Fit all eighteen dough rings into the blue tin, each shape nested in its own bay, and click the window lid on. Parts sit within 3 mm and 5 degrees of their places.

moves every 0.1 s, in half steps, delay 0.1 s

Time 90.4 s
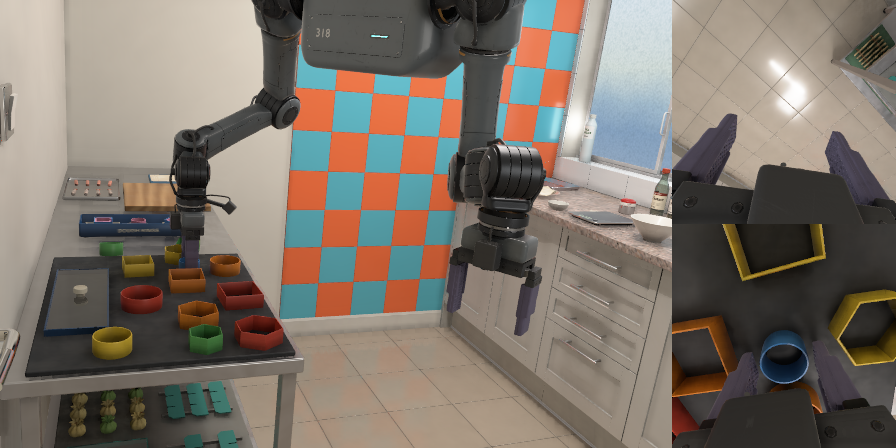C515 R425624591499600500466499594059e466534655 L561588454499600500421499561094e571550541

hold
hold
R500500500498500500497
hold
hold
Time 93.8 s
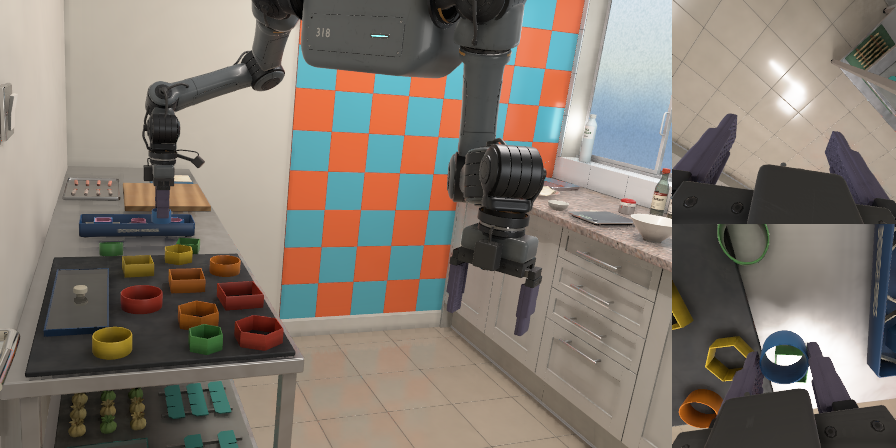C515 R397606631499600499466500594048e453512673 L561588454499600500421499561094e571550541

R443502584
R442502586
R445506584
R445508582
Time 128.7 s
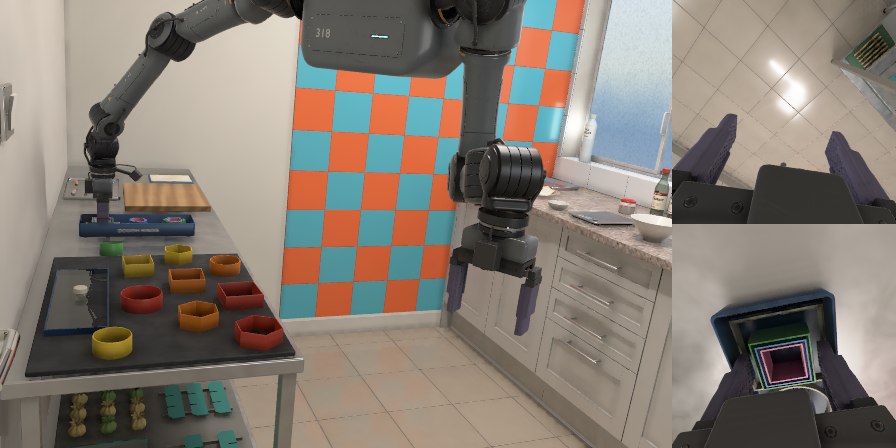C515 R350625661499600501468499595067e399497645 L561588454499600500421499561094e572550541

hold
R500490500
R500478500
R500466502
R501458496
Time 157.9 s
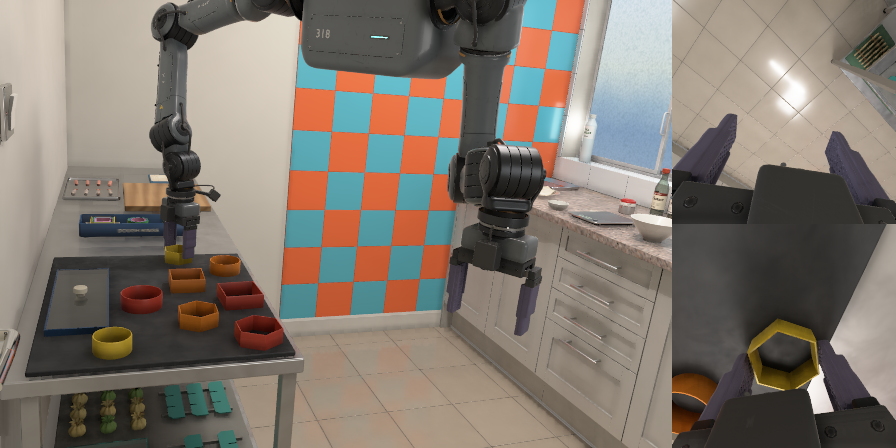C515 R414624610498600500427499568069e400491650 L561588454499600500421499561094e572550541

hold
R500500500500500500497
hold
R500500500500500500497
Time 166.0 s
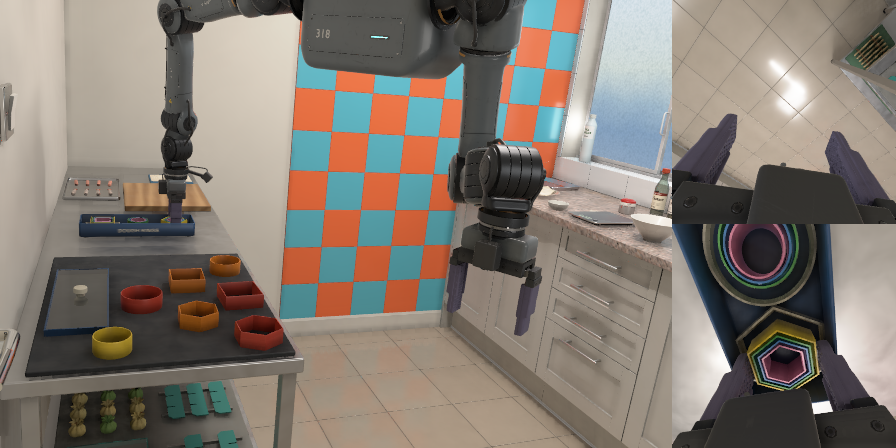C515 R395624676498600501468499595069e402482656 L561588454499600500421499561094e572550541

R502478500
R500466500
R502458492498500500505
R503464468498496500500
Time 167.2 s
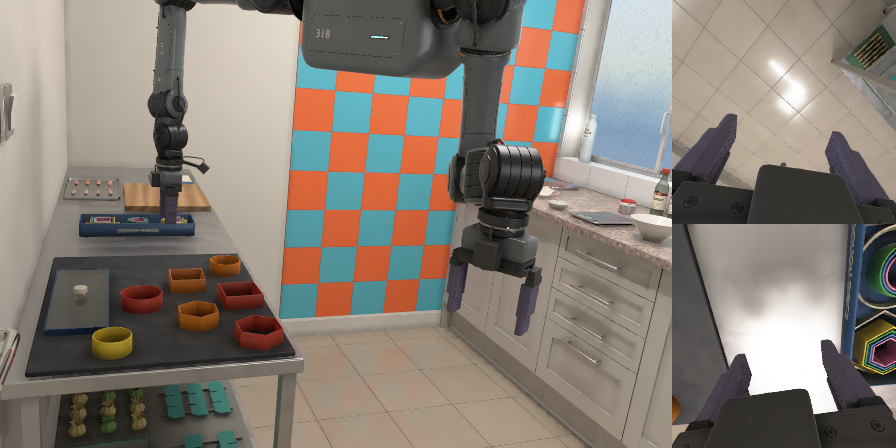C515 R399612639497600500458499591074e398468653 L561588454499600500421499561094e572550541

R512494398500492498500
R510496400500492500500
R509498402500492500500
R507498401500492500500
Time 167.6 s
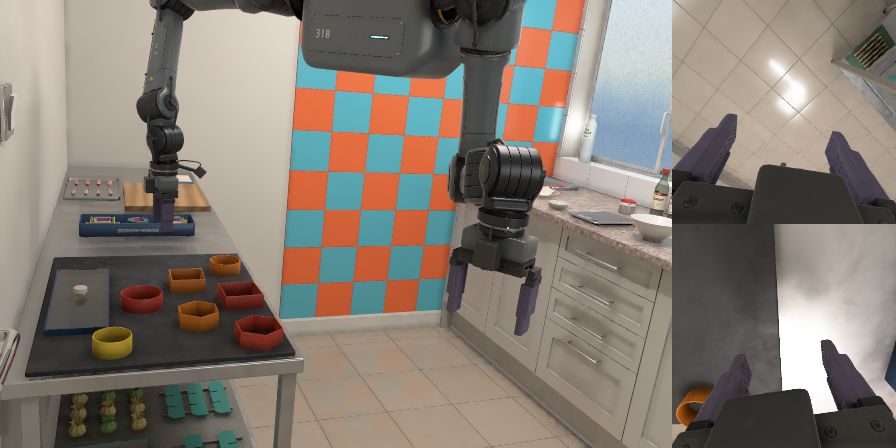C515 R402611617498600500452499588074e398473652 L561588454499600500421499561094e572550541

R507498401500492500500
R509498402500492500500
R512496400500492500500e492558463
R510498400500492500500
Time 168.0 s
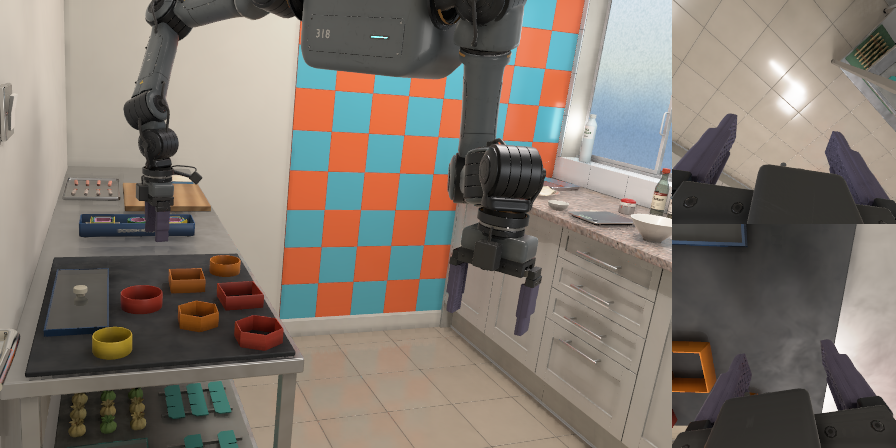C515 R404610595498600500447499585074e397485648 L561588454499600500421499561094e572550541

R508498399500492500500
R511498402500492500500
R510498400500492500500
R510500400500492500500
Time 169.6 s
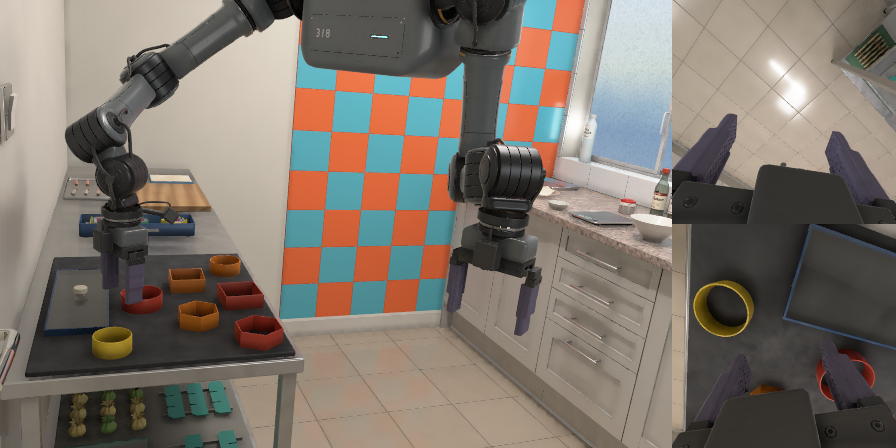C515 R413611506498600500427499569074e405520578 L561588454499600500421499561094e572550541

R507510422500494500500
R505514440500494502500
R505516460
R502516480
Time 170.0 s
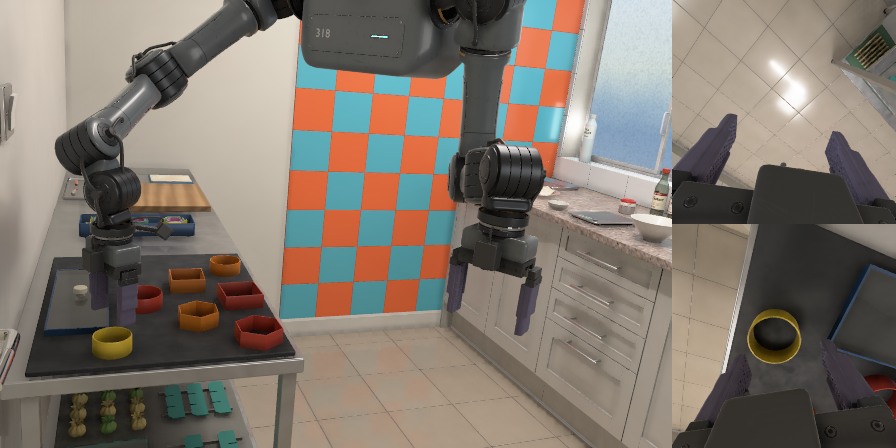C515 R414614490498600500424499565074e413518560 L561587453499600500421499561094e572550541

R499516494498500500500
hold
R500504500
hold
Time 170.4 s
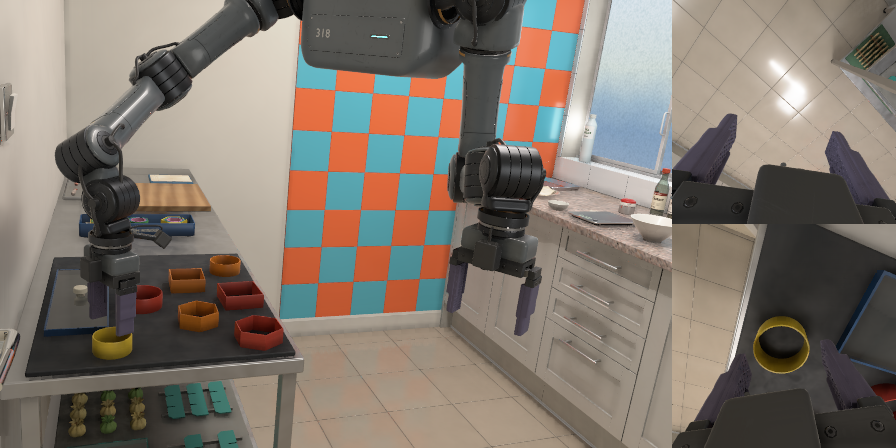C515 R414617489498600499424499565074e416518557 L561588454499600500421499561094e572550541

hold
R502500500
R502504500
R502508500
R504510499502498500500
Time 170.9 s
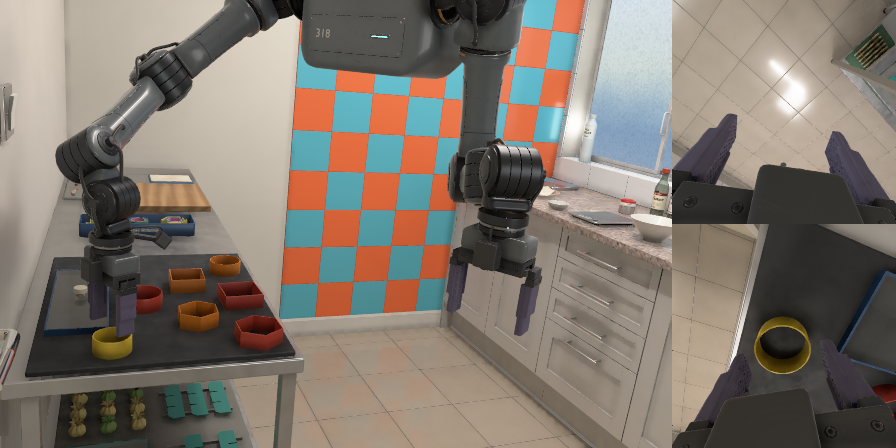C515 R415617488498600499424499565074e416519557 L561588454499600500421499561094e572550541

R504512499
R502510498
R502510502
R502512500
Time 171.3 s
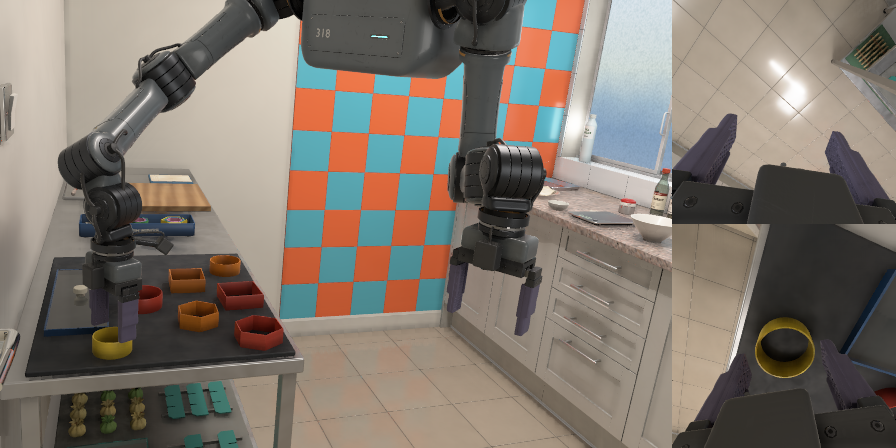C515 R415620488498600500424499565074e418519555 L561587454499600500421499561094e572550541

R500512498
R500510498
R498510500
R500512500
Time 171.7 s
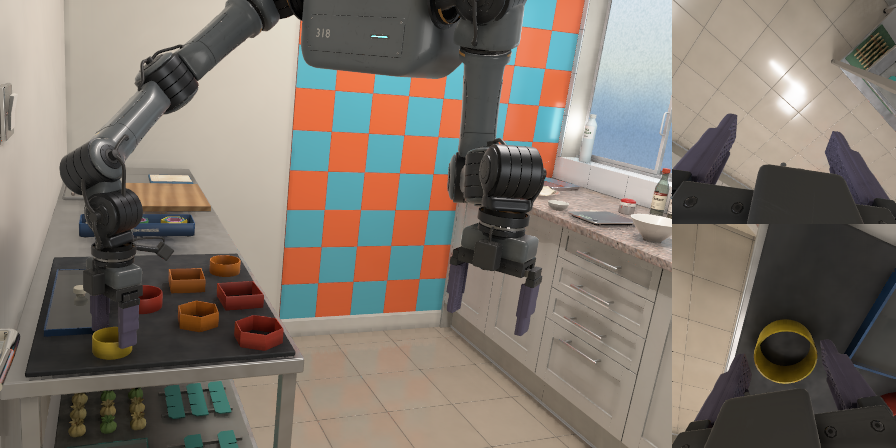C515 R416622488498600500424499565074e420520554 L561588454499600500421499561094e572550541

R500510500
hold
hold
R500500500500500500497
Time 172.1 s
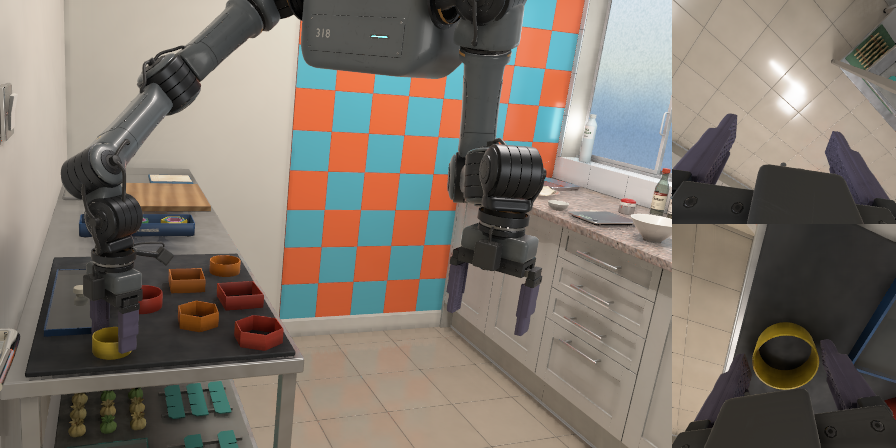C515 R416624488498600500424499565074e421520553 L561588454499600500421499561094e572550541

hold
hold
hold
R500500500500500500497
hold
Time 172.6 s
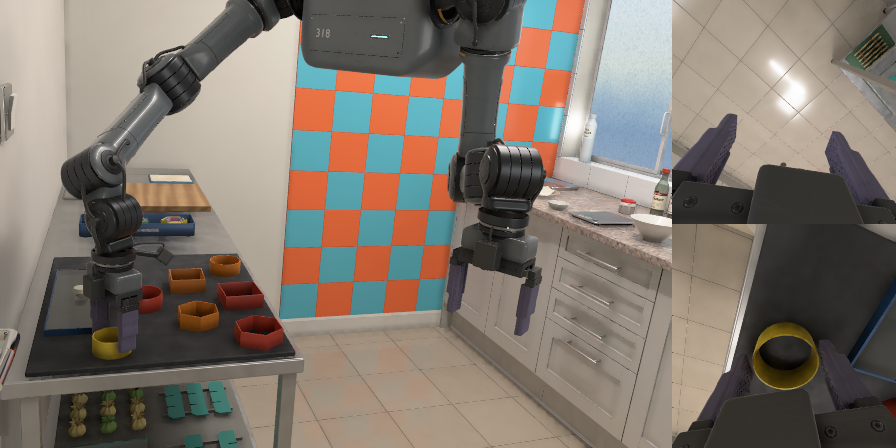C515 R416624488498600500424499565068e421520553 L561588454499600500421499561094e572550541

R500500500500500500497
hold
R500500500500500500497
hold
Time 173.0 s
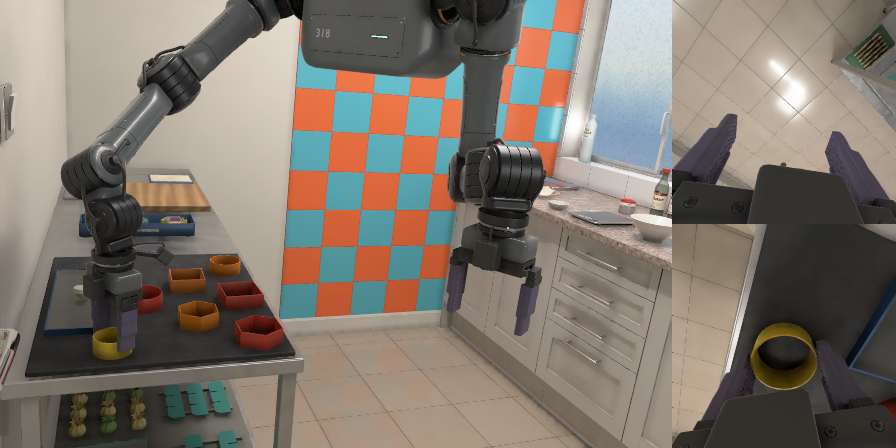C515 R416624488498600500424499565065e421520553 L561588454499600500421499561094e572550541

R500500500500500500497
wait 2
R500490500
R500476500
R498462500
R498454502
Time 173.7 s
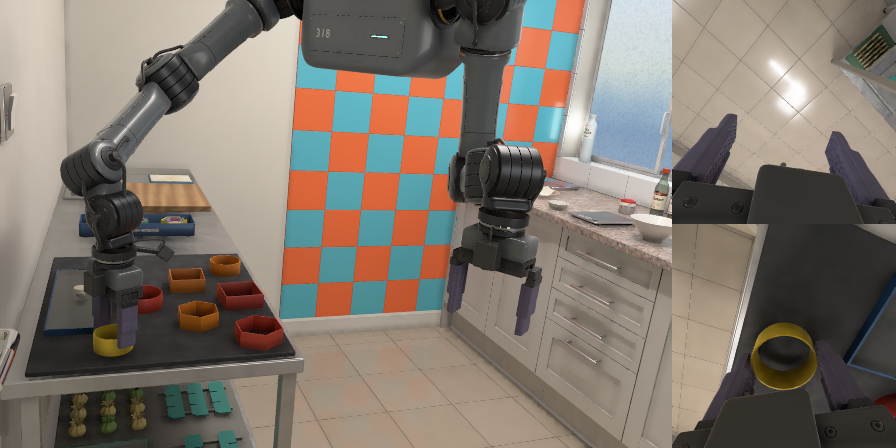C515 R416622488498600500424499565064e420520554 L561588454499600500421499561094e572550541

R501454515
R499462534500502498500e462494541
R495474562500506498500
R490482584500508500500
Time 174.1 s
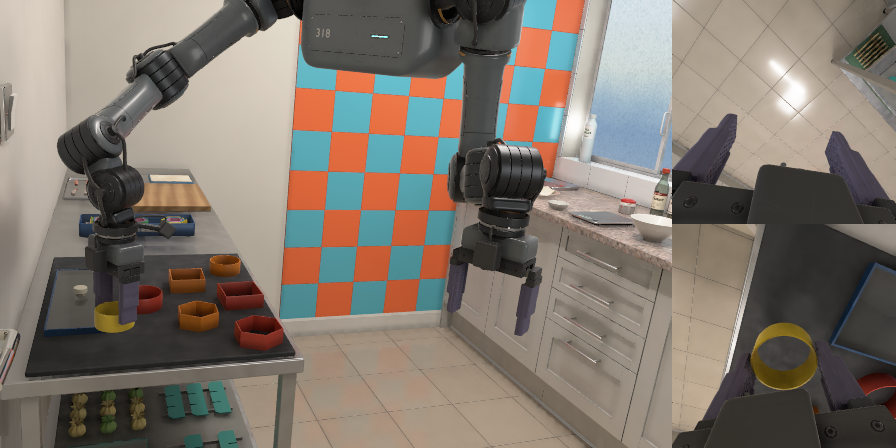C515 R416612492498600500424499565064e413518561 L561587453499600500421499561094e571550541

R491488598500508500500
R488490602500508500500
R486492599500508498500
R486494599500508498500
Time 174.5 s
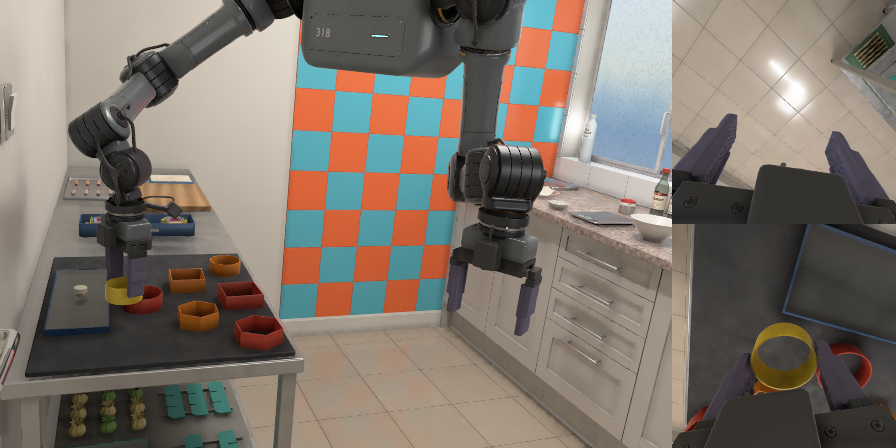C515 R413608512498600499428499570064e403520582 L561588454499600500421499561094e571550541

R486496601502508500500
R486496603502508500500
R484494601500508500500
R484494601500508500500e482462592
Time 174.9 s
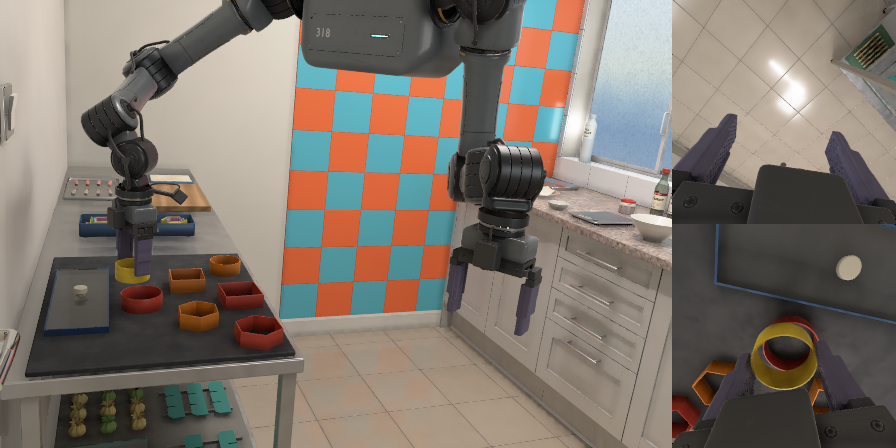C515 R410607535498600500433499574064e398517604 L561587454499600500421499561094e571550541

R484496601500508498500
R482496600500508498500
R481498598500508500500
R481498598500508500500
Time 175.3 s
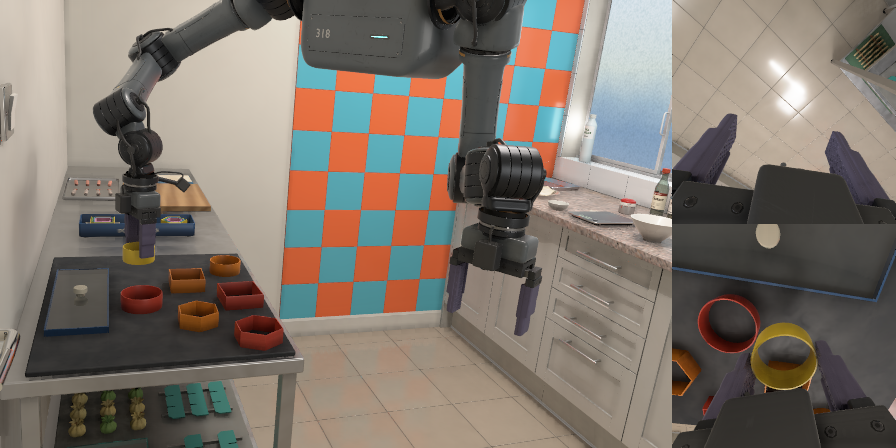C515 R406606557498600500438499578064e395508624 L561588454499600500421499561094e571550541

R481498598500508500500
R476500599500508500500
R476502599500508500500
R476500599500508500500
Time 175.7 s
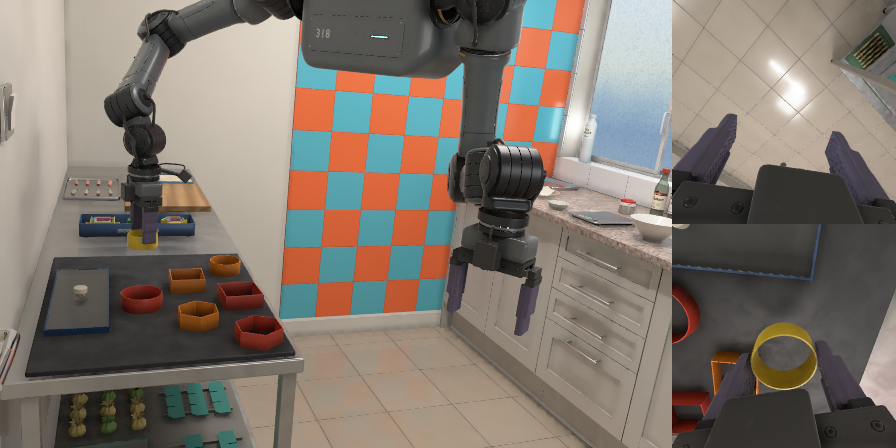C515 R401606579498600500443499582064e395494640 L561588454499600500421499561094e571550541

R476500601498508500500
R474502601498510500500
R470502598500510500500
R471502596500508500500
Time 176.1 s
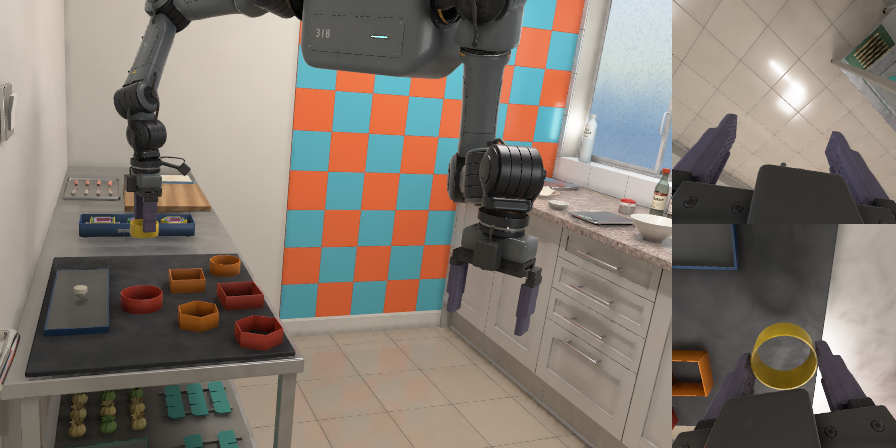C515 R396606602498600500449499586064e397478649 L561588454499600500421499561094e571550541

R471502596500508500500
R471502596500508500500
R469502596500508500500
R468502597500508500500
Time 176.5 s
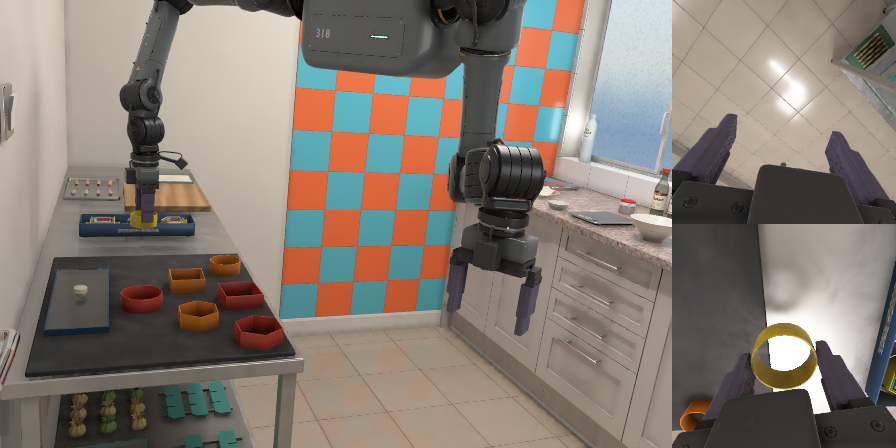C515 R389607623498600500454499589064e397468652 L561588454499600500421499561094e571550541

R466502597500508500500
R465504595500508500500
R463506594500510500500
R465508593500510500500
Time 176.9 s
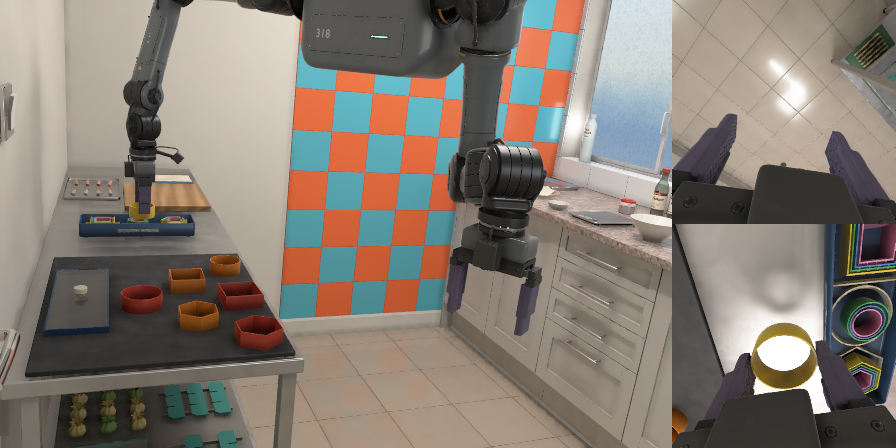C515 R381607645498600500460499592064e398464653 L561588454499600500421499561094e571550541

R469510583500506502500
R472512572500506502500
R478514553
R486516536502504500500
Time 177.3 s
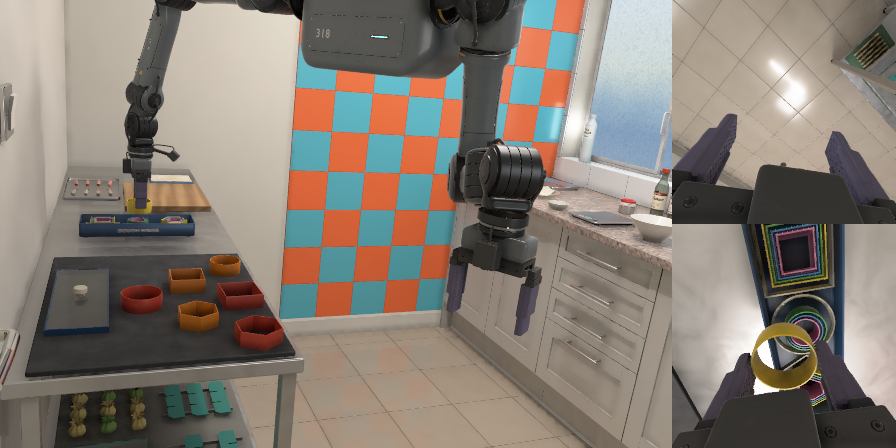C515 R374609663498600500465500594064e398468653 L561588454499600500421499561094e571550541

R494518519
R497520505
R498518500
R498516498
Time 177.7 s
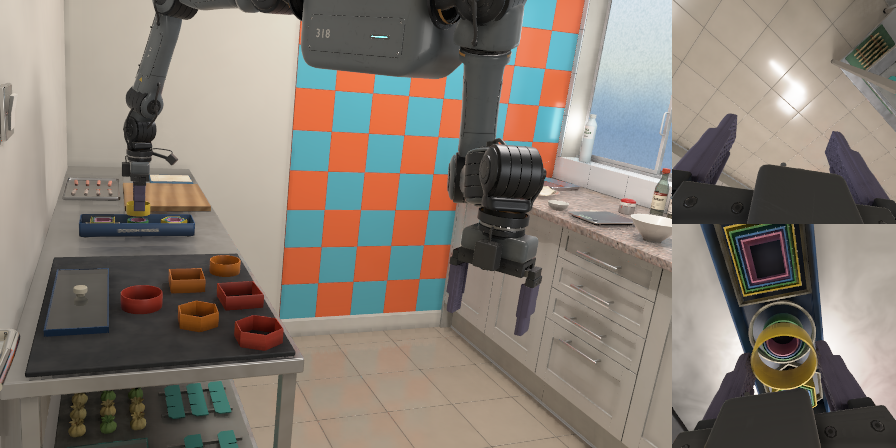C515 R372613668498600501467499594064e399473654 L561588454499600500421499561094e572550541

R500510500
hold
hold
hold
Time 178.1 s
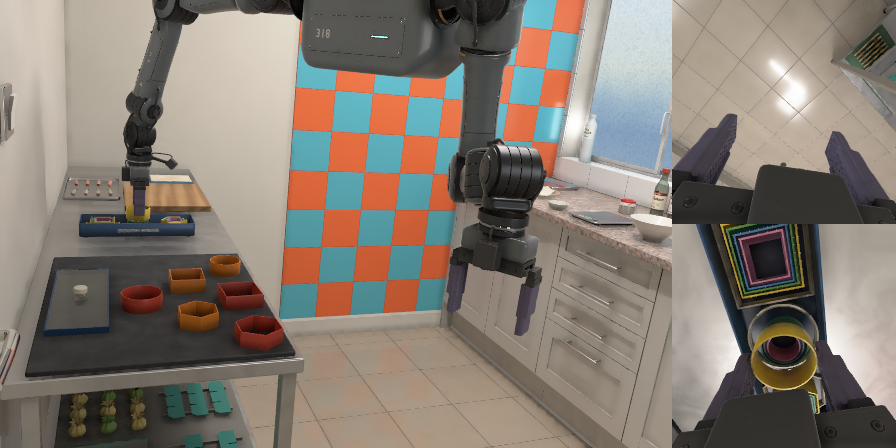C515 R372616668498600501467499594064e399476654 L561588454499600500421499561094e572550541

R500502500
R500506500
R500508500
R500510500
R500510500
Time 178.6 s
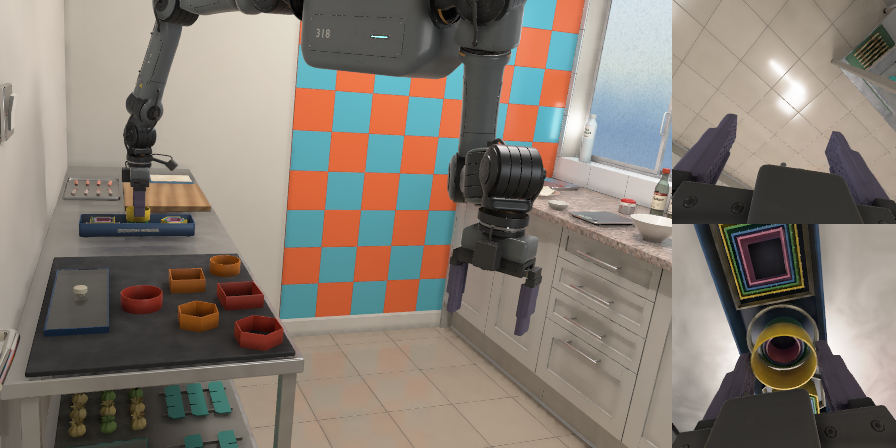C515 R372617668498600501467499594064e399477654 L561588454499600500421499561094e572550541

R500510498
R500510500
R500510500
R502510500
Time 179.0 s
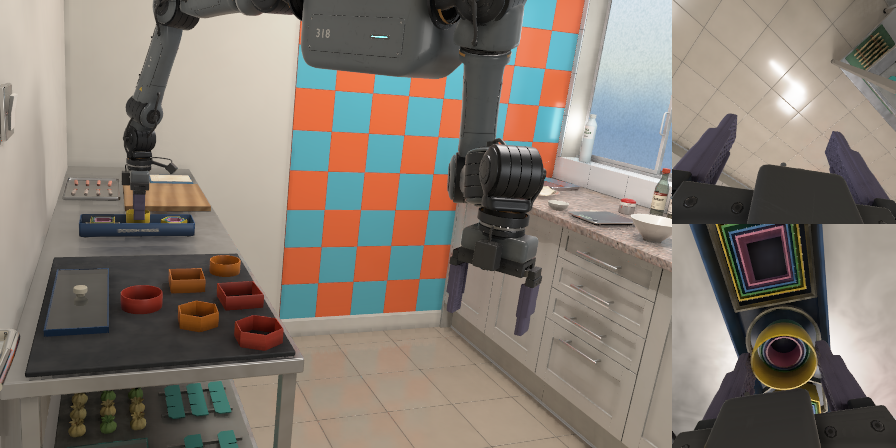C515 R372619668498600501467499594064e400479653 L561588454499600500421499561094e572550541

R500510500
R500512500
R500510500
R500510500
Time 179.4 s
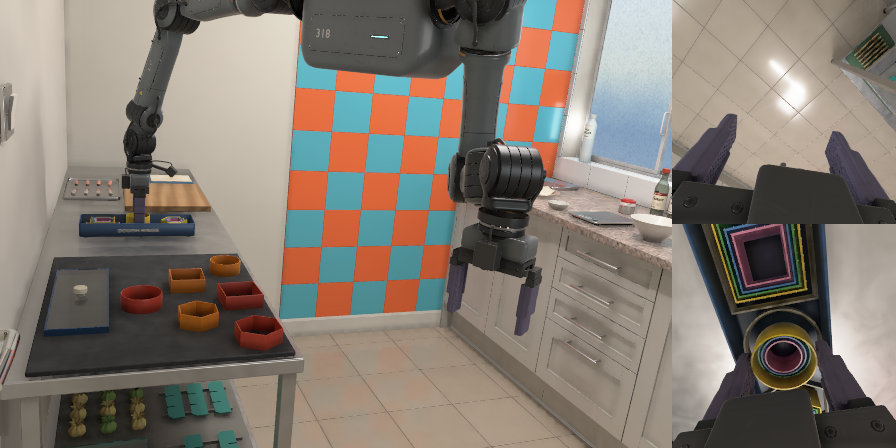C515 R372622668498600501467499594064e400482653 L561588454499600500421499561094e572550541

R500510500
R500508500
hold
R500500500
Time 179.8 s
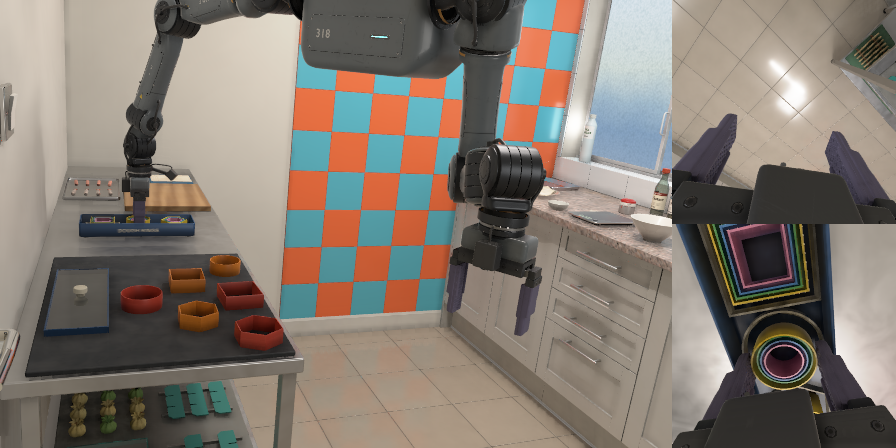C515 R372624668498600501467499594064e400484653 L561588454499600500421499561094e572550541

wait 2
R500500500500500500496
R500502500500500500509
hold
R500502500
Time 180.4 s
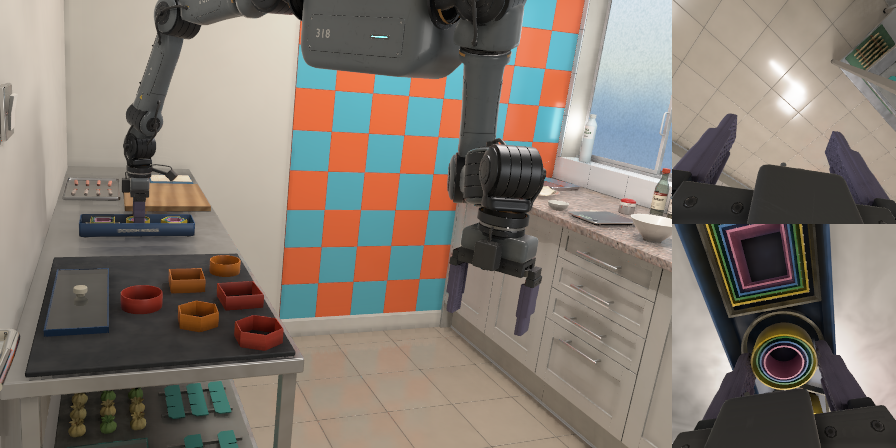C515 R372624668498600501467499594064e400484653 L561588454499600500421499561094e572550541

hold
R500502500
R500504500
hold
hold
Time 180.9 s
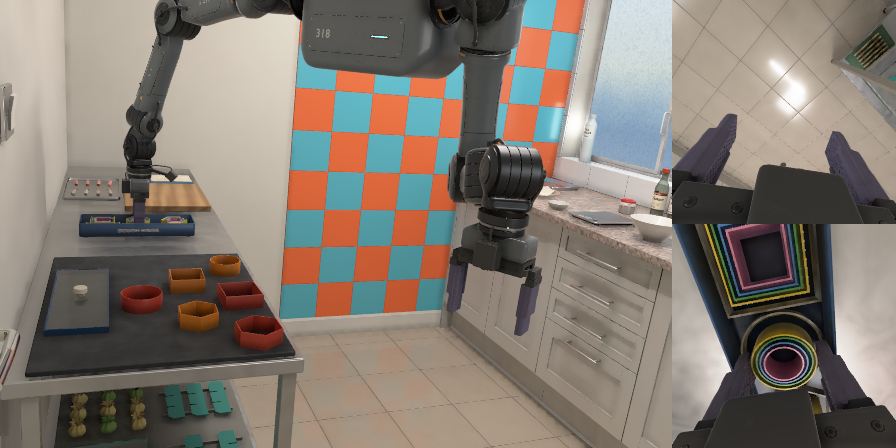C515 R372624668498600501467499594065e401485653 L561588454499600500421499561094e572550541

hold
R500502500500500500514
R500502500500500500503
hold
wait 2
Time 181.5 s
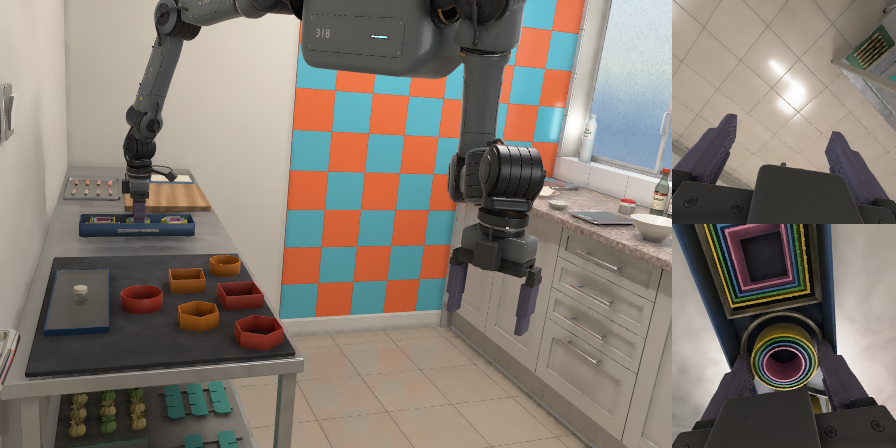C515 R372625668498600501467499594068e401485653 L561588454499600500421499561094e572550541

hold
hold
R500488500
R500476500
R500464500
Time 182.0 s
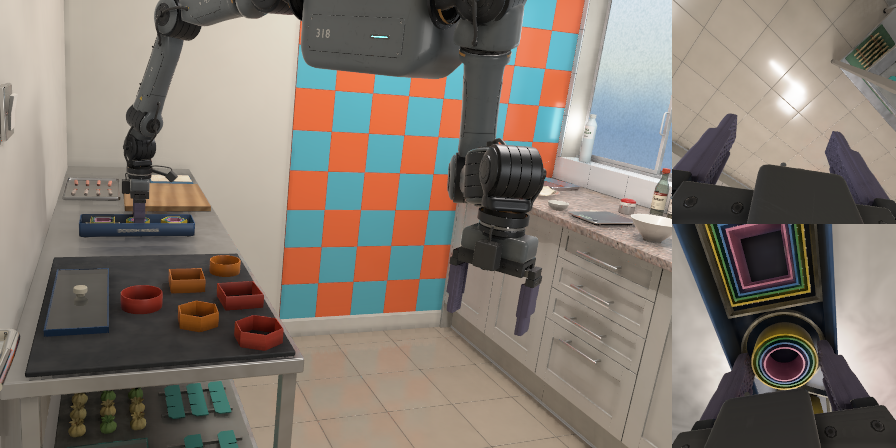C515 R372624668498600501467499594068e400484653 L561587454499600500421499561094e572550541

R503458497500498500515
R513462476500490500500
R524470454500480500500
R535480436500472500500
